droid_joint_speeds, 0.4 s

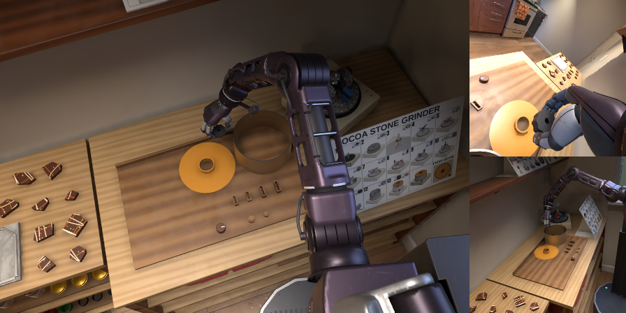R joints -3 116 -62 81 22 44 68, 287 -569 229, 0 1 -100, 95 32 1, 33, tips 12 15 104, 20 60 105, 5 61 105, -9 35 47, -18 35 42. Torso joints 757. Base. Camera 221 22 1156, 2 -47 -88, -99 8 -7

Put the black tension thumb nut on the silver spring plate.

[-0.01, -0.04, 0.01, -0.02, 0.00, -0.02, -0.01, 0.77, 0.000, 0.000, 0.000, 0.000, 0.000, 0.000, 0.000, 0.000, 0.000, 0.000, 0.000, 0.000, 0.000, 0.000, 0.000, 0.024, 0.000, 0.000, 0.000]
